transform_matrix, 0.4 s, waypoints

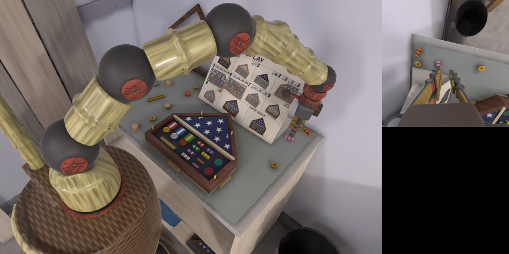R 715 -310 116, 10 7 -99, -98 -19 -11, 21. Base. Camera -77 -467 909, 51 44 -74, 65 -76 0
matrix: 0.195 -0.976 0.098 0.715 -0.979 -0.188 0.074 -0.310 -0.053 -0.110 -0.992 0.116; gripper: 0.021
base: 0.000 0.000 0.000

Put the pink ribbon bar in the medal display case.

matrix: 0.189 -0.971 0.145 0.753 -0.980 -0.177 0.095 -0.302 -0.067 -0.160 -0.985 0.069
base: 0.000 0.000 -0.001
